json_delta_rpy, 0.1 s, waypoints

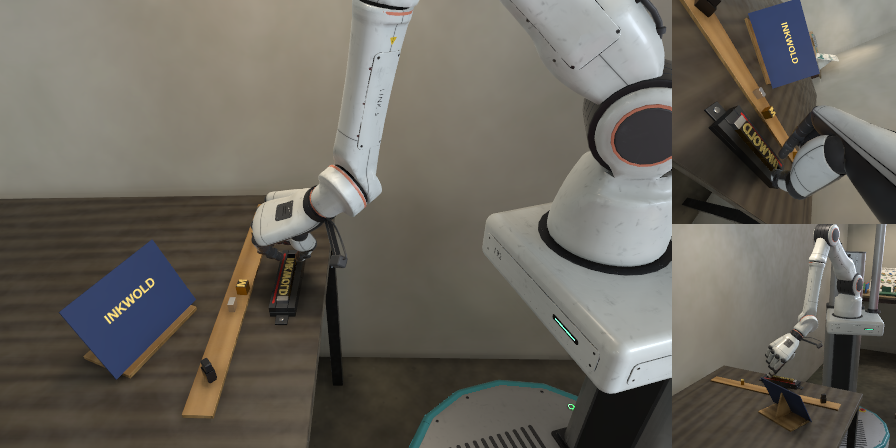R 472 -355 51, -13 -48 -87, 95 -31 4, 12, tips 21 43 177, 22 88 178, 9 64 89, -15 61 80, -31 59 73. Camera 541 451 663, -18 -81 -56, -97 25 -5

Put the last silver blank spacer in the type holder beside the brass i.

{"arm": {"position": {"x": 10.8, "y": 6.9, "z": 11.2}, "rotation": {"roll": 0.1, "pitch": 0.6, "yaw": 0.5}, "thumb": {"thumb_x": 0.1, "thumb_y": -1.6, "thumb_z": 0.0}, "index": {"index_x": -0.4, "index_y": 2.8, "index_z": 0.0}, "middle": {"middle_x": 0.0, "middle_y": -4.0, "middle_z": 8.0}, "ring": {"ring_x": 1.0, "ring_y": -5.0, "ring_z": 7.0}, "little": {"little_x": 1.0, "little_y": -3.0, "little_z": 8.0}}}
